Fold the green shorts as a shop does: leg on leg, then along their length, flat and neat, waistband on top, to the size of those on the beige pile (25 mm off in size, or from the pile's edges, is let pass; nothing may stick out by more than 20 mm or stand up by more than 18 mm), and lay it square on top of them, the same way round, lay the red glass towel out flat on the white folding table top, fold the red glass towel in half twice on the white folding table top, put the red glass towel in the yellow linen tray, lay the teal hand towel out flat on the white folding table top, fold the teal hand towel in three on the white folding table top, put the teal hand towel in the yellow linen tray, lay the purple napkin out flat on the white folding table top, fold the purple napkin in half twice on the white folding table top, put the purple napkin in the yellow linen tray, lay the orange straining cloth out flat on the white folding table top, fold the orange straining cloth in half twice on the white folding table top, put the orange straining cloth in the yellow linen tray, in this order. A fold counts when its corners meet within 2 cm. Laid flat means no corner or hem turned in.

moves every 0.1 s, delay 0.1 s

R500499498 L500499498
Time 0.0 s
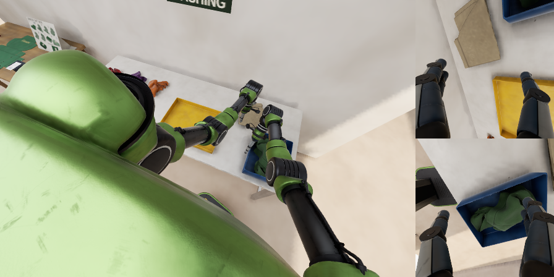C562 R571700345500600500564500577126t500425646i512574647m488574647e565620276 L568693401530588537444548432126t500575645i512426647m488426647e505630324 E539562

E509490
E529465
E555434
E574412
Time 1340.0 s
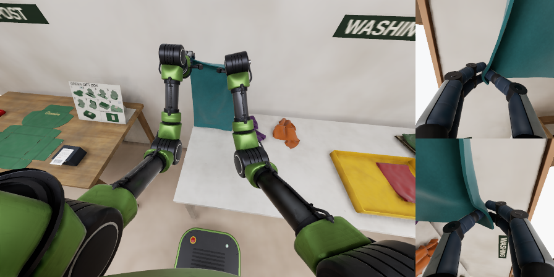C552 R536584433523512597503401512000t500494646i512510648m488508647e539616317 L478580440518513598497599488000t500507646i512494648m488496647e460619331 E508552

R499501488 L499501487
R499501488 L499501487
R499501488 L499501488
R499501488 L499501488
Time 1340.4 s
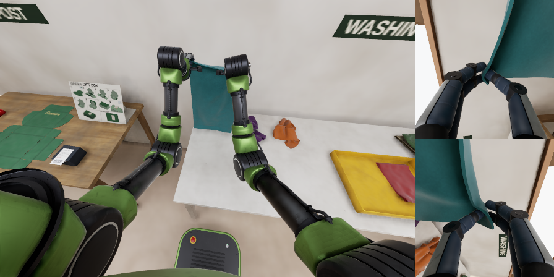C552 R536584429523512597503401512000t500494646i512510648m488508647e538618315 L478580436518513598497599488000t500507646i512494648m488496647e460622329 E508552

R499501487 L499501488
R499501487 L499500488
R499500488 L500500488
R500500490 L500501489
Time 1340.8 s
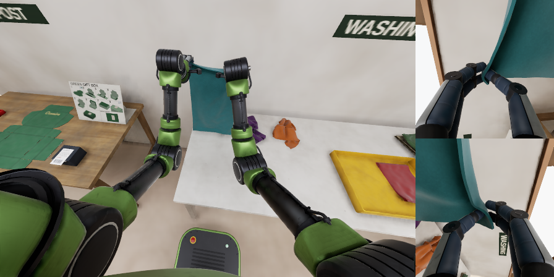C552 R535585425523512597503401512000t500494646i512510648m488508647e538621313 L477581433518513598497599488000t500507646i512494648m488496647e459624327 E508552

R500500491 L500501491
hold
hold
hold
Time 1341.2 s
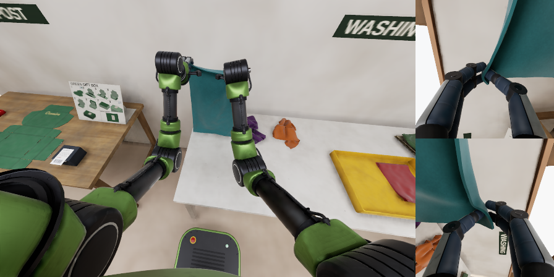C552 R535585423523512597503401512000t500494646i512510648m488508647e538623312 L477582430518513598497599488000t500507646i512494648m488496647e459626326 E508552

hold
hold
hold
hold
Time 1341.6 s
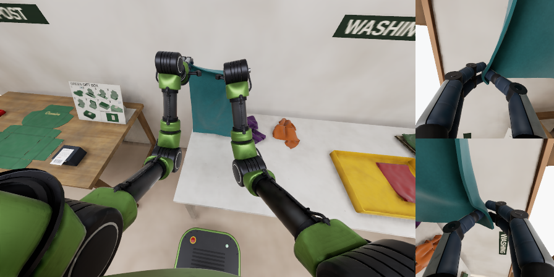C552 R535585423523512597503401512000t500494646i512510648m488508647e538623312 L477582430518513598497599488000t500507646i512494648m488496647e459626326 E508552

hold
hold
hold
hold
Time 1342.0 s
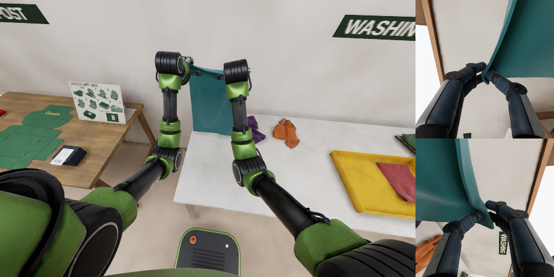C552 R535585423523512597503401512000t500494646i512510648m488508647e538623312 L477582430518513598497599488000t500507646i512494648m488496647e459626326 E508552

hold
hold
hold
hold
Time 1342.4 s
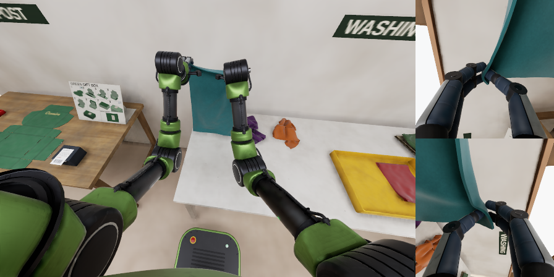C552 R535585423523512597503401512000t500494646i512510648m488508647e538623312 L477582430518513598497599488000t500507646i512494648m488496647e459626326 E508552

hold
hold
hold
hold
hold
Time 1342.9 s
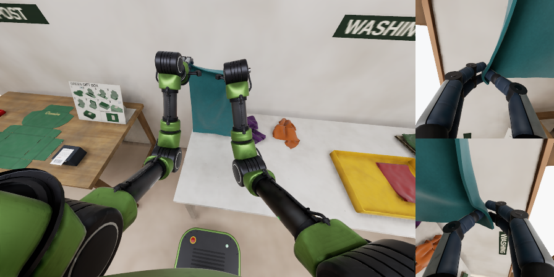C552 R535585423523512597503401512000t500494646i512510648m488508647e538623312 L477582430518513598497599488000t500507646i512494648m488496647e459626326 E508552

hold
hold
hold
hold
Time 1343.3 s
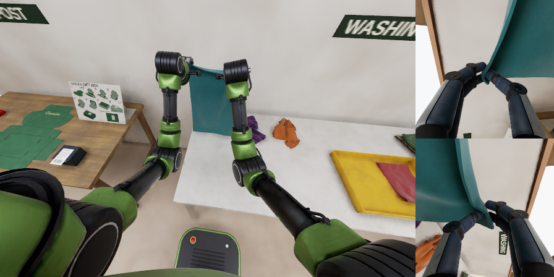C552 R535585423523512597503401512000t500494646i512510648m488508647e538623312 L477582430518513598497599488000t500507646i512494648m488496647e459626326 E508552

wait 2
R501499502 L501498502
R501498505 L501497506
R502497510 L502496511
R503497514 L502496514501500500500
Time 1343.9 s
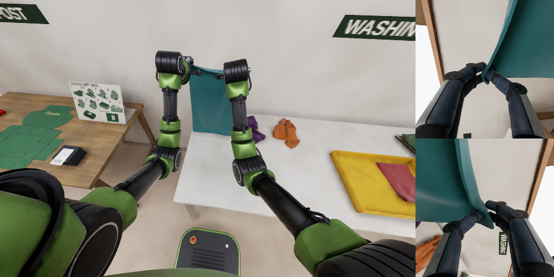C552 R535585424523512597503401512000t500494646i512510648m488508647e538622313 L477581431518513598497599488000t500507646i512494648m488496647e459625326 E508552

R504496517501500500500 L503497516
R504496517 L503497517
R503497517 L503496518
R503496517 L503497517
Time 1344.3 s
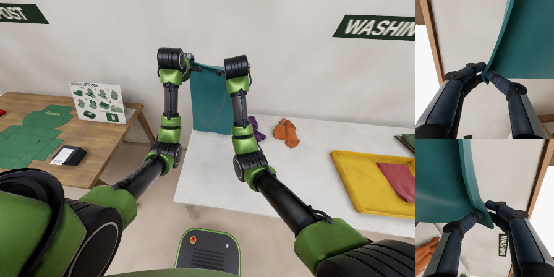C552 R536585430523512597503401511000t500494646i512510648m488508647e539619315 L478580437518512598497599488000t500507646i512494648m488496647e460622329 E508552

R503497517 L503497517
R503497517 L503498517
R504498517 L503497517
R504498517 L503497517
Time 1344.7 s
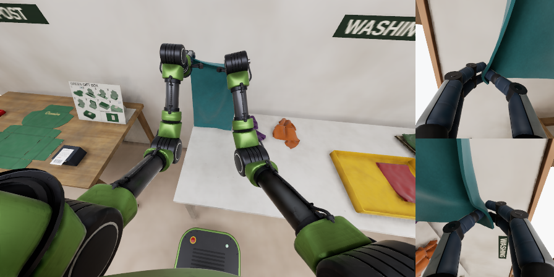C552 R537584436523512597503401511000t500494646i512510648m488508647e539614318 L479580444518512598497599488000t500507646i512494648m488496647e460618332 E508552

R504498517 L503498517
R503499517 L503498517
R503499517 L503499517
R503500517 L503499517
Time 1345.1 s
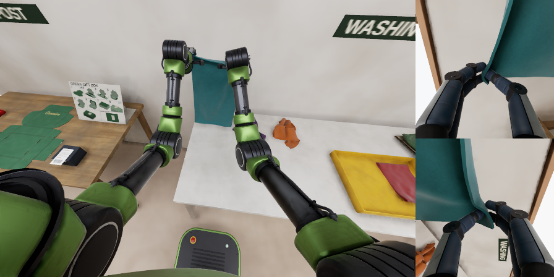C552 R538583443523511597503401511000t500494646i512510648m488508647e540609321 L479579451518512598497599488000t500507646i512494648m488496647e460613334 E508552

R503499517 L503499517
R503500517 L503499517
R503499518 L503499517
R504500517 L503499517
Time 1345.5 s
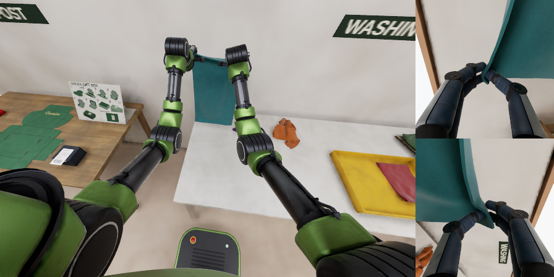C552 R538584450523511597503401511000t500494646i512510648m488508647e540604324 L480579457518512598497599488000t500507646i512494648m488496647e460609337 E508552

R504499517 L503499518
R503500516 L503500518
R502499517 L503500517
R502500516 L503501516
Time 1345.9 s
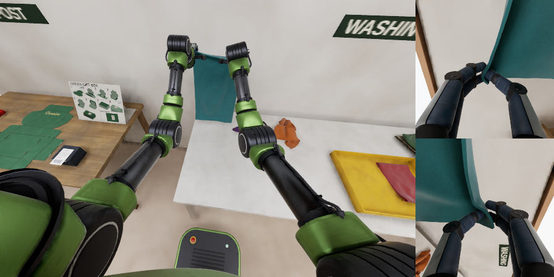C552 R539584456523511597503401511000t500494646i512510648m488508647e541597327 L481580464518512598497599488000t500507646i512494648m488496647e461603339 E508552

R502500514 L502500513
R502500510 L502500510
hold
R502499500 L501499501
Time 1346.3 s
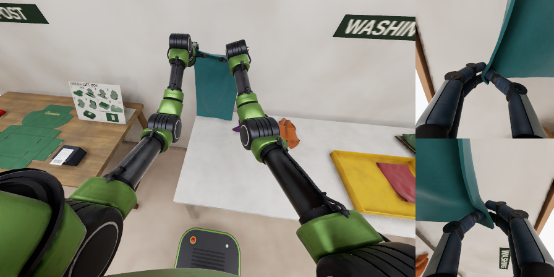C552 R540584462523511597503401511000t500494646i512510648m488508647e541590329 L482580470518512598498599488000t500507646i512494648m488496647e461598341 E508552

hold
hold
hold
hold
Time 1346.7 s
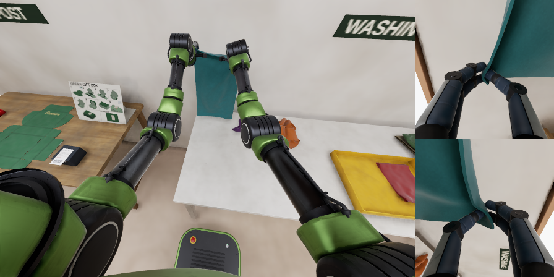C552 R540584463523512597503401511000t500494646i512510648m488508647e542589329 L482580471518512598497599488000t500507646i512494648m488496647e461597342 E508552

hold
hold
hold
hold
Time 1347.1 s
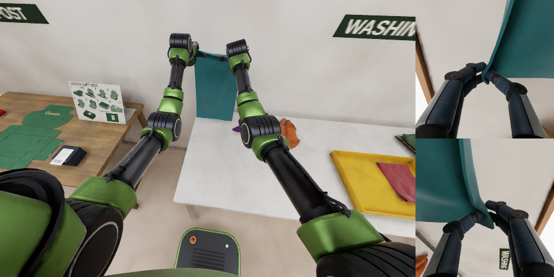C552 R540584463523512597503401511000t500494646i512510648m488508647e542589329 L482580471518512598497599488000t500507646i512494648m488496647e461597342 E508552

hold
hold
hold
hold
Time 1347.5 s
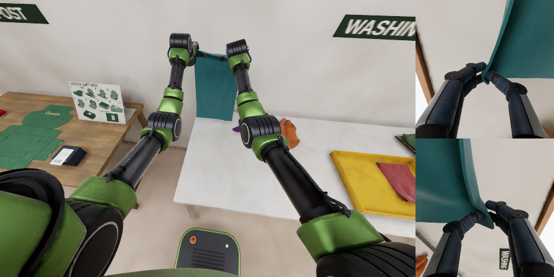C552 R540584463523512597503401511000t500494646i512510648m488508647e542589330 L482580471518512598497599488000t500507646i512494648m488496647e461597342 E508552

hold
hold
hold
hold
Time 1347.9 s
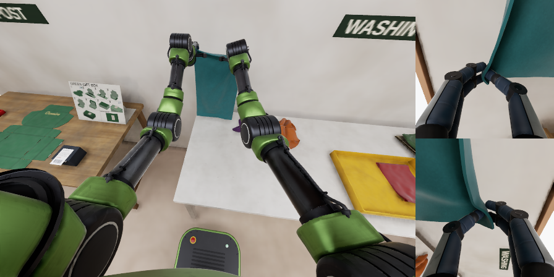C552 R540584463523512597503401511000t500494646i512510648m488508647e542589329 L482580471518512598497599488000t500507646i512494648m488496647e461597342 E508552

hold
hold
hold
hold
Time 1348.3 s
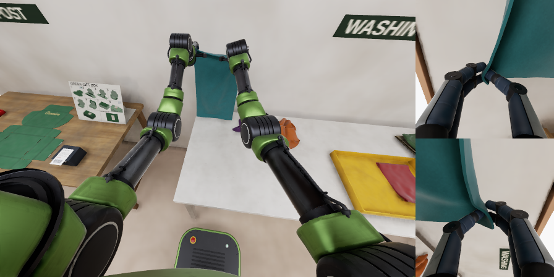C552 R540584463523512597503401511000t500494646i512510648m488508647e542589329 L482580471518512598497599488000t500507646i512494648m488496647e461597342 E508552

hold
hold
hold
hold
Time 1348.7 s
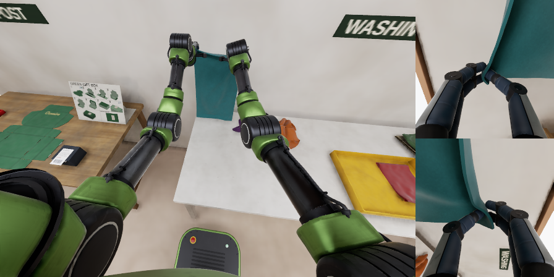C552 R540584463523512597503401511000t500494646i512510648m488508647e542589329 L482580471518512598497599488000t500507646i512494648m488496647e461597342 E508552

hold
hold
hold
hold
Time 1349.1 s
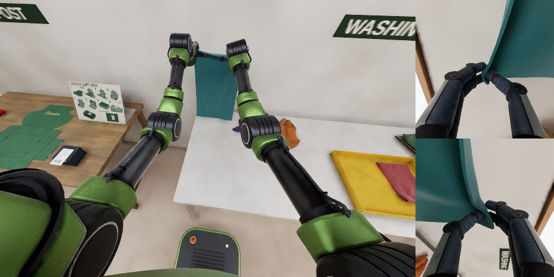C552 R540584463523512597503401511000t500494646i512510648m488508647e542589329 L482580471518512598497599488000t500507646i512494648m488496647e461597342 E508552

hold
hold
hold
hold
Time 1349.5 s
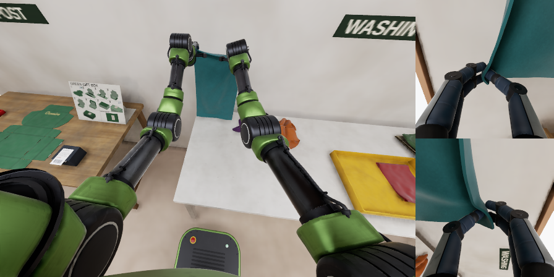C552 R540584463523512597503401511000t500494646i512510648m488508647e542589329 L482580471518512598497599488000t500507646i512494648m488496647e461597342 E508552

hold
hold
hold
hold
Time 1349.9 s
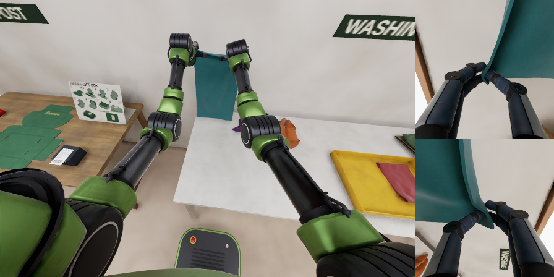C552 R540584463523512597503401511000t500494646i512510648m488508647e542589329 L482580471518512598497599488000t500507646i512494648m488496647e461597342 E508552

hold
R500500497 L501500496
R500501495 L501501495
R500502493 L501502492
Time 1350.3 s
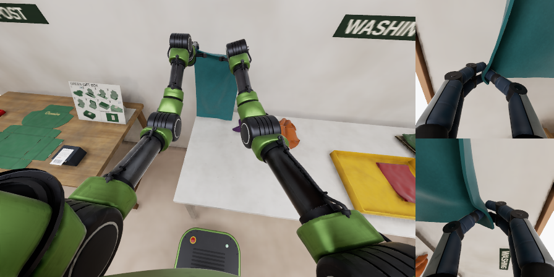C552 R540584463523512597503401511000t500494646i512510648m488508647e542589329 L482580471518512598498599488000t500507646i512494648m488496647e461597342 E508552

R501502491 L500502491
R501503490 L500503490
R500502489 L500503489
R499501489 L499501489
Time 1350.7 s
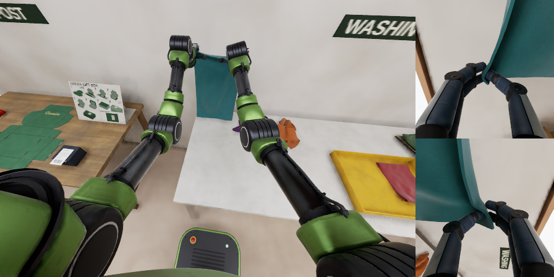C552 R540586461523512597503401511000t500494646i512510648m488508647e542593328 L482582468518512598497599488000t500507646i512494648m488496647e461600341 E508552

R499502488 L499501489
R499501488 L499501489
R499501489500500499500 L499500489
R499500489 L499500488
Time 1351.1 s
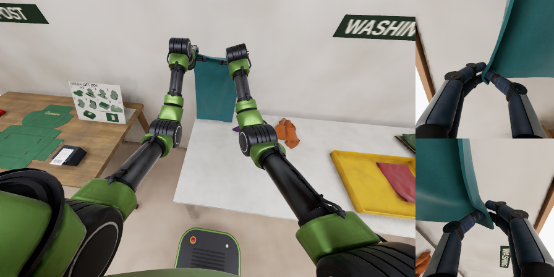C552 R540587457523512597503401511000t500494646i512510648m488508647e541597327 L482583465518512598497599488000t500507646i512494648m488496647e461604339 E508552

R499500489 L499500488
R499501489 L499499489
R500500489 L499500489
R500500488 L499500489
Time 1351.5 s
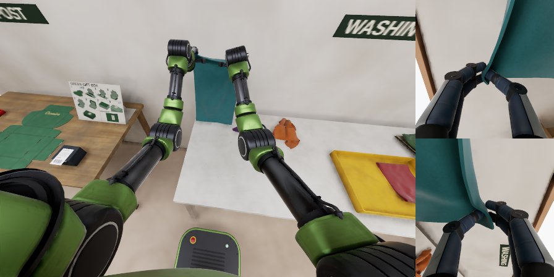C552 R539587454523512597502401511000t500494646i512510648m488508647e541601325 L481583462518512598498599488000t500507646i512494648m488496647e461607338 E508552

R500500488 L499500489
R499500489 L499499489
R499500489 L499500489
R499500489 L499500489
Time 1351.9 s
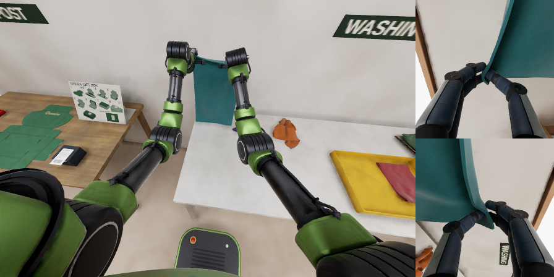C552 R539587451523512597502401511000t500494646i512510648m488508647e541605324 L481583458518512598497599488000t500507646i512494648m488496647e460610336 E508552

R500500489 L500500489
R500500489 L500500489
R500500489 L500500489
R499500489 L499500489
